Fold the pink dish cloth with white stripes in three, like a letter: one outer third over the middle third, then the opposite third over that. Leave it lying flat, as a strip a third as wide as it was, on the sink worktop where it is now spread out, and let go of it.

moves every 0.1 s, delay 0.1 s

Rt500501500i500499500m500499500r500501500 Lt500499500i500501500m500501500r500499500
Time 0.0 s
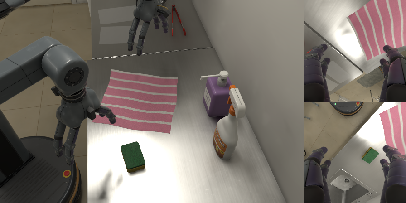C549 R451674367500600500559500581151t522413676i522587676m478587676r478413676e356620316 L495673483500600500441500419151t522588676i522412676m478412676r478588676e409635543

R499500502500497500500t500509500i500491500m500491500r500509500 L498500500500502500500t500491500i500509500m500509500r500491500
R499501506500491500500t500512500i500488500m500488500r500512500 L495501500500506500500t500488500i500512500m500512500r500488500
R499502512499484499500t500511500i500489500m500489500r500511500 L492503499501511500500t500489500i500511500m500511500r500489500
R498503517499479499500t500507499i500490499m500490499r500510499 L489504499501515501500t500493500i500511500m500511500r500489500e495510502
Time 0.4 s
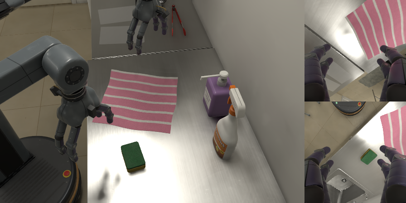C549 R451674369500600500551500586134t522423676i522577676m478577676r478423676e356620316 L494674483500600500436500423135t522577676i522423676m478423676r478577676e409635544

R498505521500474499500t500505500i500489500m500489500r500511500 L486506500501517501500t500495500i500511500m500511500r500489500e495509502
R498506523500470498500t500505500i500489500m500489500r500511500 L485507499501520501500t500495500i500511500m500511500r500489500
R497506524500469498500t500507500i500488500m500488500r500512500 L483508499501521502500t500494500i500511500m500511500r500489500
R497506524500468498500t500508500i500489500m500489500r500511500e504500505 L484507498501521501500t500493500i500511500m500511500r500489500
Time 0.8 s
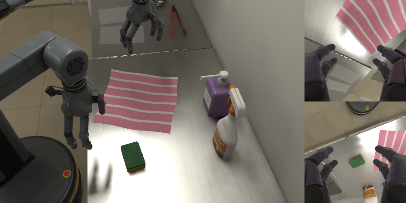C549 R450677378502600500512500599114t522431676i522563676m478563676r478437676e358622318 L488677482499600502417500445114t522569676i522436676m478436676r478564676e406639545

R497506524500468498500t500508500i500489500m500489500r500511500e504501505 L484508498501521501500t500492500i500511500m500511500r500489500
R498506523500469498500t500508500i500488500m500488500r500512500e504505505 L484509499502522501500t500491500i500512500m500511500r500488500
R498508523501469499500t500509500i500488500m500488500r500512500e504506505 L485509499502522501500t500491500i500512500m500512500r500488500
R498508523501468499500t500509500i500488500m500488500r500512500 L485509499501521501500t500491500i500512500m500512500r500488500
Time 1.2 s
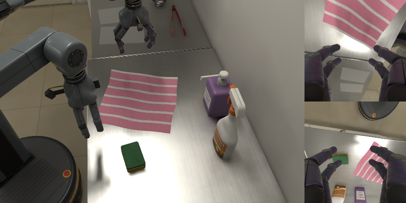C549 R449680389505600501463500593089t522441676i522549676m478549676r478451676e360623321 L481681482499600505403501475089t522559676i522450676m478450676r478550676e402642547

R498508523501468498500t500509500i500488500m500488500r500512500 L486510499501521500500t500491500i500512500m500512500r500488500
R497509523501469498500t500510500i500488500m500488500r500512500 L486512499501521500500t500491500i500512500m500512500r500488500
R498509523501469499500t500512500i500495500m500495500r500505500 L486511499502521500500t500489500i500505500m500505500r500495500e489515502
R498509522502468499500t500512500i500495500m500495500r500505500 L486512499502521500500t500488500i500506500m500506500r500494500
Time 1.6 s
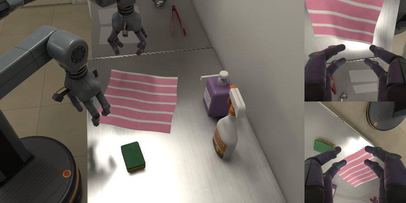C549 R448683399505600505424500565062t522454676i522535676m478535676r478465676e363626324 L475685482501600506400501508063t522547676i522464676m478464676r478536676e397645548

R498511521502468499500t500512500r500503500 L488513499501521500500t500488500
R498512521502468499500t500502500i500493499m500493499r500507499e507504510 L488514499501521500500t500497499i500506499m500506499r500494499
R498513521502468500500t500509497i500483495m500483495r500517495 L489514499501521500500t500490497i500517495m500517495r500483495e487504504
R499513521501469500500t500504499i500495499m500495499r500504499 L490514500502521499500t500497499i500504499m500504499r500496499e486506503
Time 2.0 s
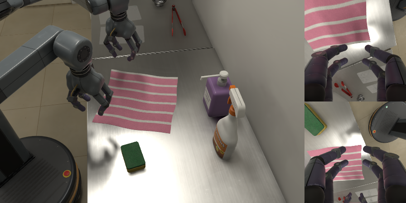C549 R447689409502600510402500520045t522465676i522529676m478529676r478471676e366629329 L469691481504600508408501540046t522536676i522470676m478470676r478530676e392651549

R499514520502469499500t500511498i500491497m500491497r500509497 L492515500501522499500t500490498i500509497m500510497r500490497e487512500
R498517518502468500500t500499502i500510503m500510503r500491503 L492516499501522500500t500501502i500491503m500491503r500509503e486514501
R499518515502470500500i500509502m500509502 L494516499501520499500i500492502m500492502e487506502
R500520513501473500500 L495517499501518499500r500509502e487506502
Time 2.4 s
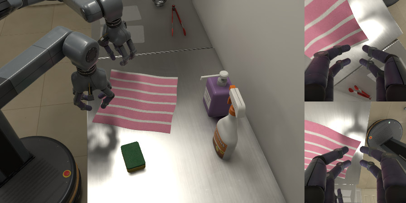C549 R447695418496599512404499472034t522472675i522525675m478525675r478475675e369632335 L466698481508599507427501568035t522529675i522475675m478475675r478525675e386655550

R499520510501478500500 L495516500501515499500t500501500e488510500
R499518507501483500500 L497513500500511499500e491510498
R500515503501490500500 L498511500500506500500e494507499
R500511502 L500508499
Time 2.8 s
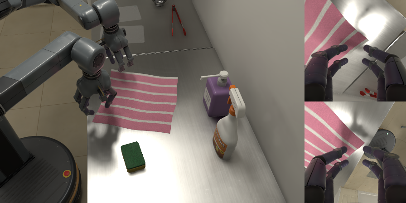C549 R447704422492599511417499444043t522469676i522531676m478531676r478470676e372636340 L464705481510599506442501582042t522531676i522470676m478469676r478531676e381658550

R500506500 L500504499
L499501500500500500500
R499500500
R499500500
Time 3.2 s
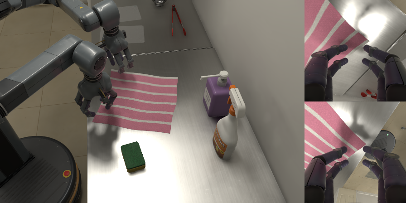C549 R447706422491599512418500443043t522469676i522531676m478531676r478470676e372638341 L464707481510599506443501582043t522531676i522469676m478469676r478531676e380659550

hold
R499506500 L499505501e496505499
R498514502 L496514503e489513497
R498518503 L494518503e488513497
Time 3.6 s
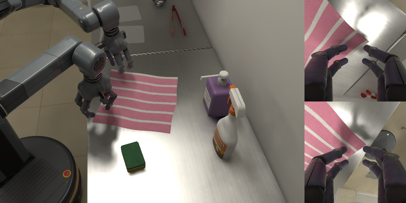C549 R446708422491599511418499443043t522469676i522531676m478531676r478470676e372638341 L464708481510599506443501582043t522531676i522469676m478469676r478531676e379660550

R498517503 L495518503
R498514502 L497514502
R499511500 L498511500
R500507500 L499507500
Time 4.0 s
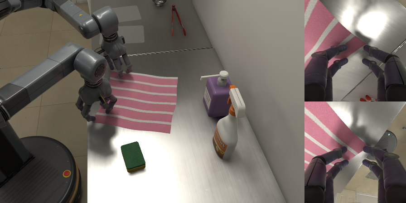C549 R446715423491599511418499443043t522469676i522531676m478531676r478470676e372641342 L462715483510599506443501582043t522531676i522469676m478469676r478531676e375663549

hold
hold
Rt500501500r500502500 Lr500499500
R501503500500500500500t500505500i500496501m500496501r500506500 L500504499t500496500i500504500m500504500r500495500
R502503501 L501504498
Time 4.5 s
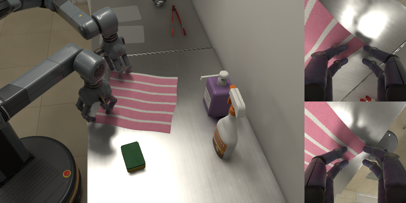C549 R446716423492599511418500443042t522470676i522531675m478531676r478470676e372642342 L462716483510599506443501582042t522531676i522469675m478469676r478531676e375663549

R503503502501500500500t500505500m500495500r500506500 L502504497m500505500r500495500
R504504502t500505500i500495500m500494500r500506500 L503504497t500496500i500504500m500504500r500495500
R504504502t500505500i500494500m500494500r500506500 L503504498i500503501m500504500r500495500
R504504503t500505500m500494500r500506500 L503503497t500496500i500503501m500504500r500495500
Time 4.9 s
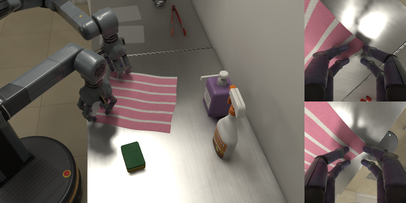C549 R446716424492599511418500443035t522476676i522530676m478526676r478477676e372642343 L462716482510599507443500582034t522528675i522474675m478474676r478525676e376663549

R503504503t500505500m500494500r500506500 L503503497t500496501i500503501m500504500r500495500
R503504503t500505500i500495500m500494500r500506500 L503504497t500496501i500503501m500504500r500495500
R504504503t500505500i500495500m500494500r500506500 L502504497t500496500i500503500m500504500r500495500
Rt500505500i500495500m500494500r500506500 L503504497t500495500i500504500m500504500r500495500
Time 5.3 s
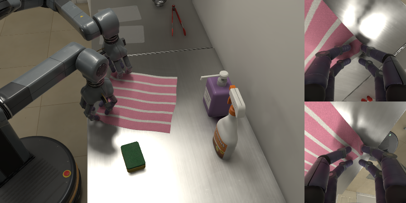C549 R447716425493599511418500443025t522482676i522526676m478518676r478484676e373642344 L463716480510599507443500582026t522524676i522479676m478479676r478519676e378663549

R503503502t500505500i500495500m500494499r500506499 L504504497t500495500i500504500m500504500r500495500
R504503502t500505500m500494499r500506499 L503504497t500495500i500504501m500504500r500495500
R503503502t500505500i500496500m500494500r500506500 L503504497t500495500i500504501m500504500r500495500
R503503502t500504500i500496500m500495500 L503503497t500495500i500504500m500504500r500495500
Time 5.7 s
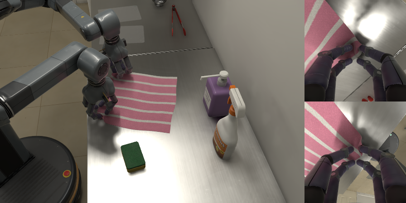C549 R449716426493599512418501443013t522489676i522521675m478511676r478491676e373642346 L464716479510599507443500582016t522519676i522484675m478484676r478513676e380662549

R502501501t500505500i500496500m500495500r500505500 L502502498t500495500i500504500m500505500r500495500
R501500500500499501500t500504500i500496500m500493499r500506499 L501500499501500500500t500495500i500504500m500505500r500495500
R500499500t500505500i500496501m500492499 Lt500496500i500504500m500505500r500495500
Rt500504500i500496500 Lt500495500i500504500m500505500r500495500
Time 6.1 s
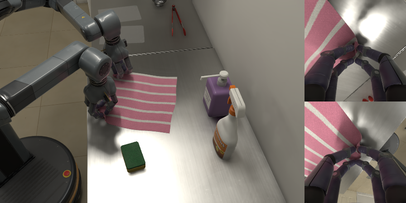C549 R450716426492599512418500443004t522494676i522517675m478509677r478493678e373642347 L465716479509599507443500582005t522513676i522489676m478489676r478507676e381662549

Ri500495500 Lt500495500i500504500m500506499r500495499
Ri500494500 L500500500t500495500i500505500m500507499r500495499
Lt500494500i500506500m500507499
Ri500496499 Lt500499499i500502499m500508499
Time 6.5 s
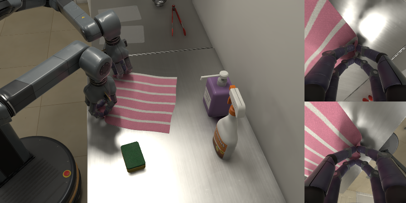C549 R449715426492599512418500443000t522496677i522515677m478508678r478493678e373642347 L465715479510599507443499582000t522510677i522490677m478491677r478506677e381662549

Rt500510495i500487494m500484492r500516492 Lt500489495i500514494m500514494r500485493
R501500500500501500500t500518491i500475488m500472485r500528485 L500500500500499500500t500480490i500526486m500526485r500472485
R502494501500505501500t500519490i500474487m500470484r500529484 L500494500500496500500t500473486i500536479m500536477r500462476
R504488501500509501500i500473487r500529484 L502487500500491501500r500463477
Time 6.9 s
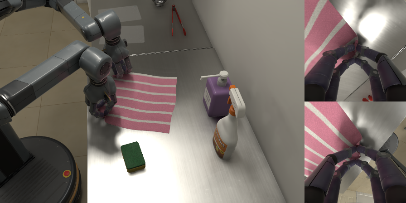C549 R450715426492599511418500443000t522496677i522514677m478507678r478493678e373642347 L465715479509599507442499582000t522509677i522491677m478493677r478506678e381662549

R507485501500513502500t500519490m500470484r500530484 L505482499501487502500t500477488i500531483m500530482r500468481
R509485500500514503500i500472486m500470483r500530483 L506484499501486502500t500483492i500523489m500522489r500476488
R506491500500508502500t500521488i500470484m500467481r500533481 L504491500t500484493i500521490m500520490r500478489
R502498500500502500500t500522487i500467482m500465479r500535479 L501497500500498501500t500483492i500523489m500522489r500476488
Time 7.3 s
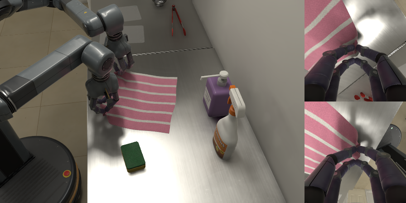C549 R452709427491599513409497459000t522497676i522514677m478506678r478494678e374640349 L466709478506599509429498571000t522509677i522491677m478493677r478506677e386662547

Rt501522487 Lt500485493i500519491m500518491r500480490
R499499500t500524486i500467482m500464478r500536478
Ri500466481
Rm500463477r500537477
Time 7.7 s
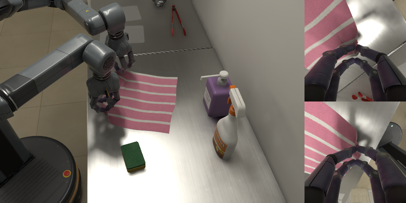C549 R453709427491599513408497460000t522497676i522514676m478506677r478494677e375640349 L467708478505599509428497569000t522509677i522490677m478492677r478506677e387661547

hold
L500500500
hold
hold
hold
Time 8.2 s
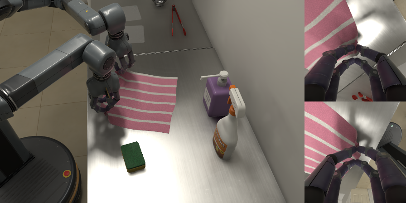C549 R453709427491599513408497460000t522497676i522514676m478506677r478494677e375640349 L467708478505599509428497569000t522509677i522490677m478492677r478506677e387661547

hold
hold
hold
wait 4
Ri500469483
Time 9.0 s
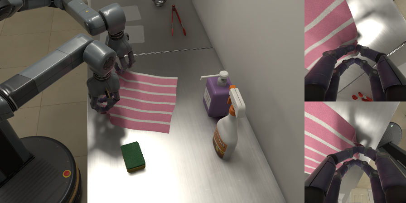C549 R453709427491599513408497460000t522500675i522511675m478506677r478494677e375640349 L467708478505599509428497569000t522509677i522490677m478492677r478506677e387661547

hold
hold
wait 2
Rt500495501i500500501m500499498r500501498
Rt500494501i500501500m500500498r500500498
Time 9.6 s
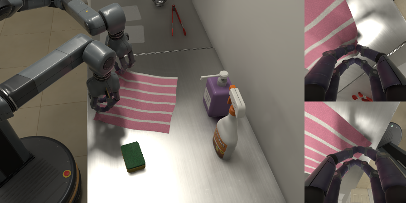C549 R453709427491599513408497460000t522499675i522512676m478506678r478494677e375640349 L467708478505599509428497569000t522509677i522490677m478492677r478506677e387661547

Rr500500498
Rt500506497i500489495m500488494r500512494
Rt500514493i500479491m500478489r500522489
Rt500520488i500470484m500468481r500532481
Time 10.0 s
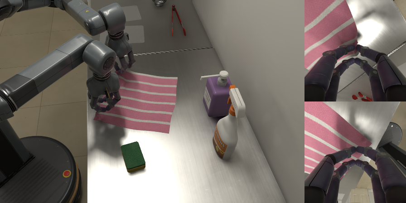C549 R453709427491599513408497460000t522496675i522511675m478507676r478493676e375640349 L467708478505599509428497569000t522509677i522490677m478492677r478506677e387661547

Rt500515491i500477488m500475485r500525485
Rt500508495i500487493m500484491r500516491
Rt501501499i500497499m500494497r500506497
Rt500499500i500501500m500498499r500502499
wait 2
Rt500503498i500495498m500493496r500507496
Rt500511494i500483492m500482490r500518490
Rt500515491i500478488m500477486r500523486
Rt500508496i500488495m500487493r500513493
Rt500500499i500499499m500497498r500503498
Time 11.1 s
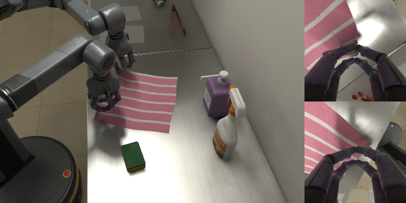C549 R453709427491599513408497460000t522495674i522510674m478507674r478493674e375640349 L467708478505599509428497569000t522509677i522490677m478492677r478506677e387661547

Rt500498501i500502501m500500499r500499500
Rm500500499
hold
Rt500497501i500502502m500505502r500496502
Rt500498501i500501501m500506502
Ri500499501m500504502r500498501
Rt500501500i500497500m500500501r500501500
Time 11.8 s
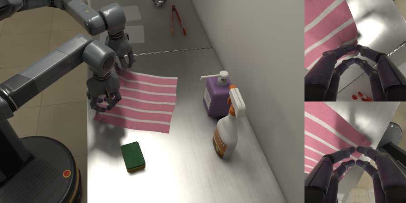C549 R453709427491599513408497460002t522492675i522513676m478512675r478489676e375640349 L467708478505599509428497569000t522509677i522490677m478492677r478506677e387661547

Ri500496500r500502500
Ri500496500m500497500r500503500
Rt500498501i500496500m500496500r500498500
Rm500496500
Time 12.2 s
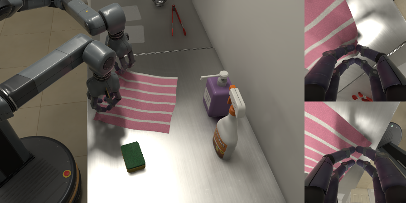C549 R453709427491599513408497460000t522492675i522510676m478512676r478490676e375640349 L467708478505599509428497569000t522509677i522490677m478492677r478506677e387661547

Rt500502499i500494498m500496498r500504498
Rt501512494i500483491m500485492r500519492
Rt501520490i500472484m500474485r500529485
Rt500516492i500478488m500481489r500521489
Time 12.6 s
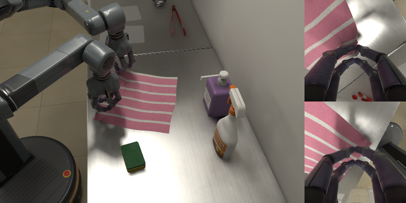C549 R453709427491599513408497460000t522492675i522506676m478507675r478492675e375640349 L467708478505599509428497569000t522509677i522490677m478492677r478506677e387661547

Rt500508496i500488494m500490495r500511495
Rt500501499i500498498m500500499r500501499
Rt500500499i500499499m500501500r500500499
Rt500500499i500499499
hold
Rr500501500
Ri500498499
Rr500502500
hold
Rm500498499
hold
Rt500502499i500497499r500502499
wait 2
Rt500502500
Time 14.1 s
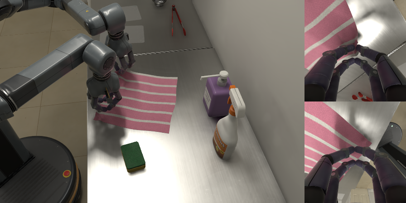C549 R453709427491599513408497460000t522491675i522507675m478509675r478492675e375640349 L467708478505599509428497569000t522509677i522490677m478492677r478506677e387661547

Rr500503500
Rr500502500
R498499500500498500500t500495501i500505501m500505501r500495501
R496498500500497499500t500482501i500519501m500517501r500482501
R495498499500496499500t500476500i500528501m500525501r500473501
R495498499500496500500t500479499m500521500r500477500
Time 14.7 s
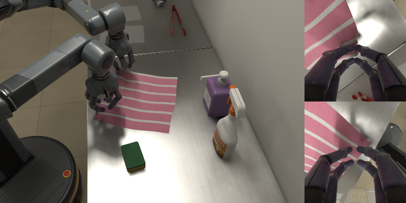C549 R452708427492599513410498457020t522479676i522518676m478519675r478482676e374640348 L467708478505599509428497569000t522509677i522490677m478492677r478506677e387661547

R496498500500496500500t500489500m500513500r500487500
R496498500500495499500m500505500
R496498500500495499500t500500501
R495498499500496500500t500501500
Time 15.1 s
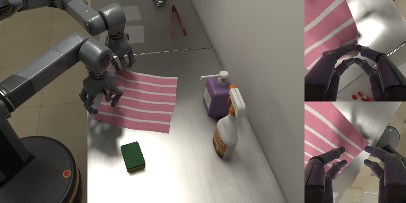C549 R450708427492599512413499451053t522464676i522536676m478535676r478465676e374639347 L467708479505599509428497569000t522509677i522490677m478492677r478506677e387661547

R495498499500496500500
R496498500500496499500
R496498500500496499500
R496499500500496500500
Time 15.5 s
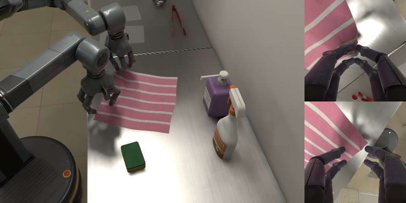C549 R448707427492599512416500446052t522465676i522536676m478535676r478465676e373639346 L467708478505599509428497569000t522509677i522490677m478492677r478506677e387661547

R497499500500497500500
hold
hold
hold
hold
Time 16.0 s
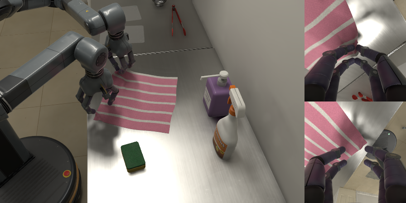C549 R447707427492599511418500443052t522465676i522536676m478535676r478465676e373639345 L467708478505599509428497569000t522509677i522490677m478492677r478506677e387661547

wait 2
R500508500
R500517500e499503500
R500519500500500499500
R500515500
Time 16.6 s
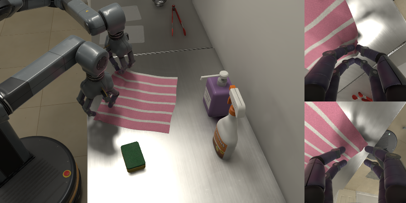C549 R447711427492599511418500443052t522465676i522536676m478535676r478465676e373640345 L467708478505599509428497569000t522509677i522490677m478492677r478506677e387661547

R499512500
R500509500
R500505500
Ri500499500
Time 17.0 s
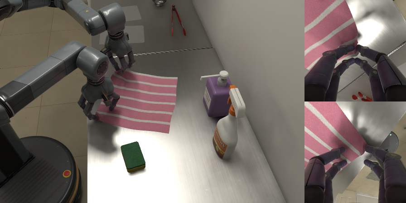C549 R448716427493599511418500443053t522465676i522536676m478535676r478465676e373642346 L467708478505599509428497569000t522509677i522490677m478492677r478506677e387661547

hold
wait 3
R501502501501500500500t500503500i500498500m500498500r500503500
R502502502t500505500i500495500m500495500r500505500
R503502502t500505500i500495500r500505500
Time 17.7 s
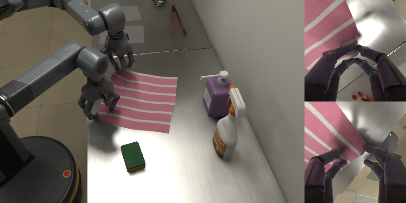C549 R448716427492599511418500443052t522465676i522536676m478535676r478465676e373642346 L467708478505599509428497569000t522509677i522490677m478492677r478506677e387661547

R503502502t500505500m500496500r500505500
R503502502t500505500i500495500m500496500r500505500
R503502502t500505500m500496500r500505500
R502502502t500505500i500495500m500496500r500505500
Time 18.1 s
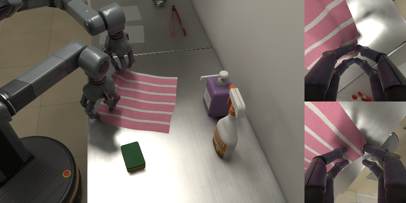C549 R449716427492599511418500443043t522472676i522533676m478530676r478471676e374642347 L467708478505599509428497569000t522509677i522490677m478492677r478506677e387661547

R502502502t500505500i500496500m500496500r500505500
R502502502t500505500i500496500m500496500r500505500
R503502502t500505500i500496500m500496500r500505500
R503502502t500505500i500496500m500496500r500505500
